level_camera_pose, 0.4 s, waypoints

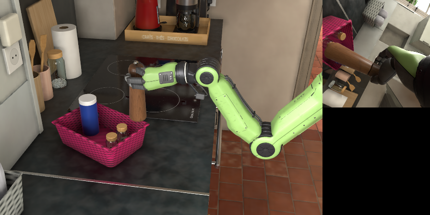R -71 487 1020, -64 17 75, -76 2 -65, 40, tips 15 19 124, 24 73 126, 6 74 125, -10 43 55. Camera 764, 0 51 86, 100 0 0
R482622505436517575424502435040t500500500i500500500m500500500r500500500

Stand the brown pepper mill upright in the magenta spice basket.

R449625507434517574426502433025t503532491i498484496m499484495
